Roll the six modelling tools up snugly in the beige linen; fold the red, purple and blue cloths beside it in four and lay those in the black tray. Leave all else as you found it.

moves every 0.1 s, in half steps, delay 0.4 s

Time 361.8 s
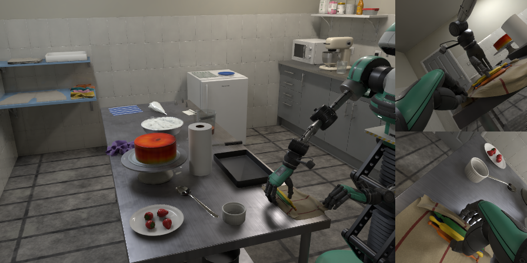C520 R583681554518598506407519469050t515514625i521579626m504579625r487580622l473581609e644620630 L623680542419558489557582508000t514455624i521449626m503450626r488453622l472451609e754647563

Ri500499499
hold
hold
Rt499501500
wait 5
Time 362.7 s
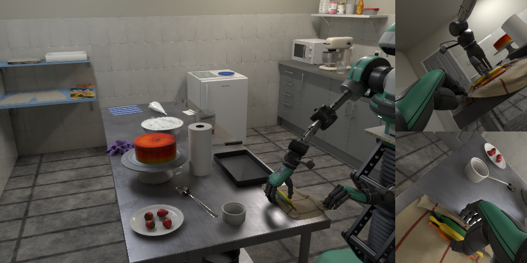C520 R583681554518598506407519469050t515514625i521579625m504579625r487580622l473581609e644620630 L623680542419558489557582508000t514455624i521449626m503450626r488453622l472451609e754647563

hold
Ri499500501
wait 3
Ri501500500
Rt501500500
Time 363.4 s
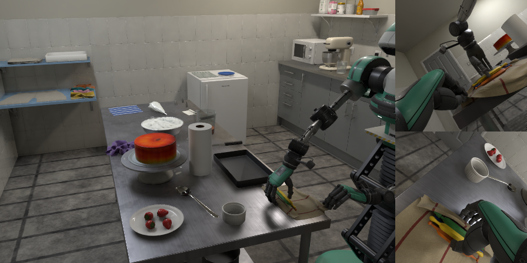C520 R583681554518598506407519469050t515514625i520580626m504579625r487580622l473581609e644620630 L623680542419558489557582508000t514455624i521449626m503450626r488453622l472451609e754647563

Ri501500499
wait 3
Rm500501500l500501500
R502498501t500494500i500506501m500506500r500506500l500507500
R505498504t500489500i500511501m500511500r500511500l500510499
R509500505499500502500i500510500
R511502506499500504500l500504499
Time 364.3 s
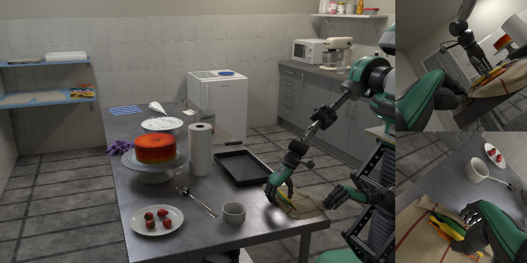C520 R583681554518598506407519469051t515514625i521580625m504579625r487580622l473582609e644620630 L623680542419558489557582508000t514455624i521449626m503450626r488453622l472451609e754647563

R509502505497500508500
R506502502496500511500e500510523
R504506501495500513500
R504504501495500513500
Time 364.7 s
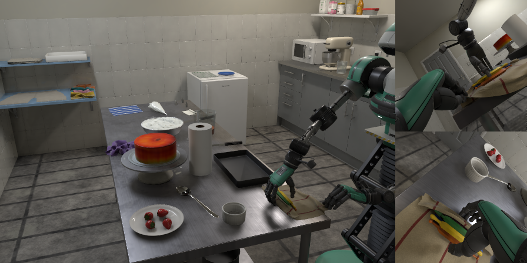C520 R584681555517598506407517469071t515504625i521590626m504590625r487591622l472592608e644622633 L623680542419558489557582508000t514455624i521449626m503450626r488453622l472451609e754647563

R504506501495500513500
R504506499495500513500
R503504499496500511500
R502502501497500508500
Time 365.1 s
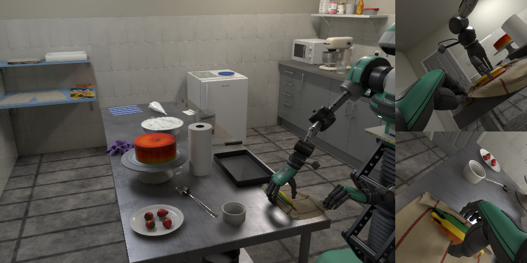C520 R585682555508600503405508469073t515503625i521591625m504590625r487591622l472592608e645625637 L623680542419558489557582508000t514455624i521449626m503450626r488453622l472451609e754647563

R502502501499500504500
hold
hold
hold
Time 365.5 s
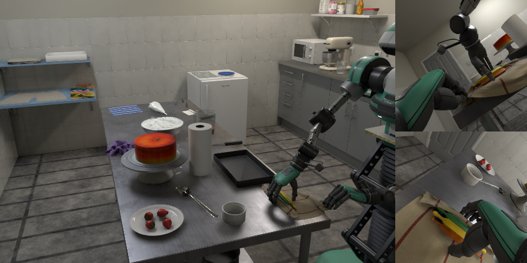C520 R585683555500600500405500468073t515503625i521591625m504590625r487591622l472592608e646627640 L623680542419558489557582508000t514455624i521449626m503450626r488453622l472451609e754647563

hold
Rt500502500i500496500m500497500r500497500l500496501
R498498499t500508500i500491500m500491500r500492500l500495501
Rt500501500i500499500m500499500r500494500
R498498499t500506500i499498500m500499500r500495500l500498499
R498498499t500506500i499497500m500499500r500496500l499498499
R497498497
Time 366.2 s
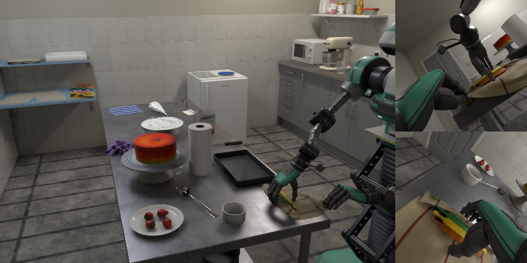C520 R585683555499600500405499468067t515505625i521587625m504587625r487588622l473586610e646627640 L623680542419558489557582508000t514455624i521449626m503450626r488453622l472451609e754647563

R497498497t500504500m500497500r500497500
R496498499t500504500i500496500m500497500r500496500l500498499
R500500500t500505500
Rm500498500l500498500
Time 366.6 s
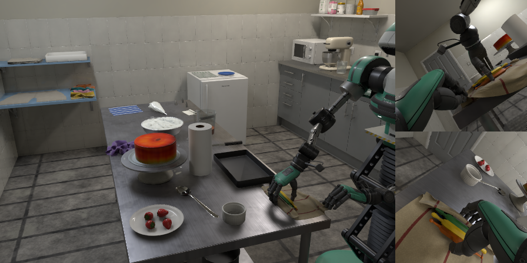C520 R585683555499600500405499468059t515511625i521584625m504585626r487582622l473582610e646627640 L623680542419558489557582508000t514455624i521449626m503450626r488453622l472451609e754647563

Ri500497500m500498500r500497500l500499500
Ri500496500l500499500
Rt500506499l500499500
Rl500499500
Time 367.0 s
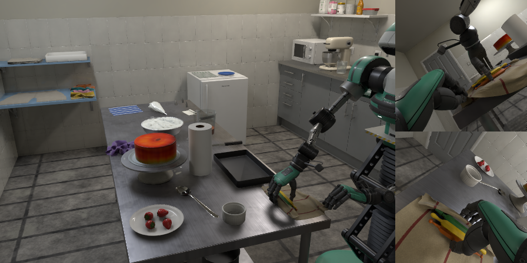C520 R584683555499600500405499468056t515511625i521582625m504582626r487579622l472580609e646627639 L623680542419558489557582508000t514455624i521449626m503450626r488453622l472451609e754647563

Rm500498499r500497500l500499500
Rt500507500i500496500l500499500
hold
hold
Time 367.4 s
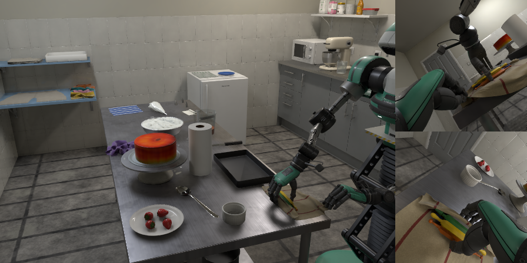C520 R584683555499600500405499468055t516511624i520582626m504581626r487578622l472579609e646627639 L623680542419558489557582508000t514455624i521449626m503450626r488453622l472451609e754647563

hold
hold
hold
hold
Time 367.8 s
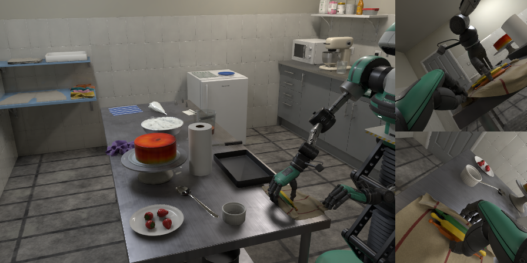C520 R584683555499600500405499468055t516511625i520581626m504580625r487578622l472578609e646627639 L623680542419558489557582508000t514455624i521449626m503450626r488453622l472451609e754647563

hold
hold
hold
hold
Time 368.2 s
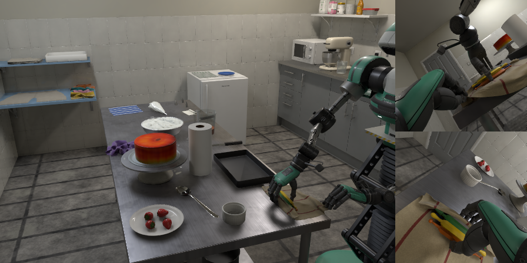C520 R584683555499600500405499469055t516511625i520581626m504580625r487578622l472578609e646627639 L623680542419558489557582508000t514455624i521449626m503450626r488453622l472451609e754647563

hold
hold
hold
R498500499
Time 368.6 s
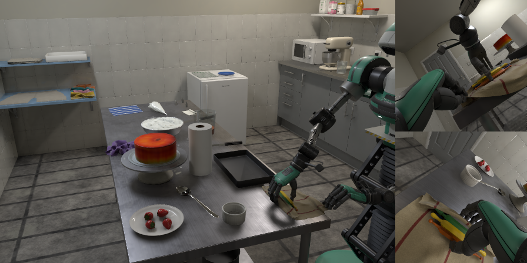C520 R584683555499600500405499469054t516511625i520581626m504580625r487577622l472578609e646627640 L623680542419558489557582508000t514455624i521449626m503450626r488453622l472451609e754647563

R496500499 L498500499
R494500498500498500500
R492500497500496500500 L496502499e500502489
R491500497
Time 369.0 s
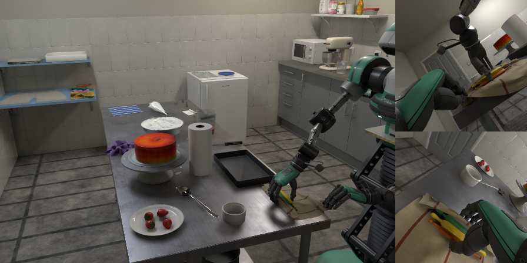C520 R584683555499600500405499469054t516511625i520581626m504580625r487577622l472578609e646627639 L623680542419558489557582508000t514455624i521449626m503450626r488453622l472451609e754647563

R489500496500498500500 L498502499
R489500496500498500500
R488500498499496502500 L498502499
R490500499
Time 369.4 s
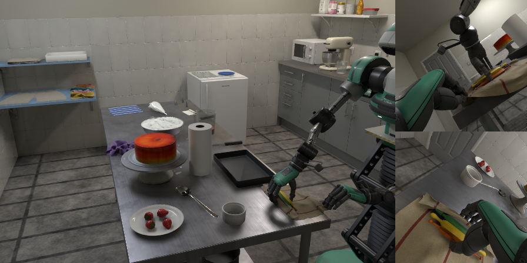C520 R583683554500600500406500467054t516511625i520581626m504580625r487577622l472578609e645626639 L623680541419558489557582508000t514455624i521449626m503450626r488453622l472451609e754648561

R491500497500498500500 L498500499
R489500496500498500500 L498500499
R489500496500496500500 L496502499
R488500498
